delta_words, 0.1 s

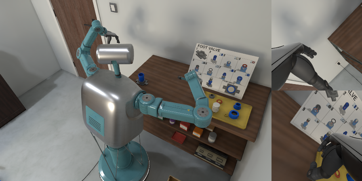R 338 931 988, 1 100 1, 72 -2 69, 23, tips 16 21 107, 16 74 108, 6 44 71. L -256 738 1388, 0 100 0, -66 0 -75, 96, tips 15 12 123, 21 -106 124, 4 -106 125. Base. Camera 999, -7 67 74, 100 10 0

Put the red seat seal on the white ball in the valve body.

R right 59 down 8 near 32 cw 8 tipright 1 open 8t500494500i500505499m500500504 L right 0
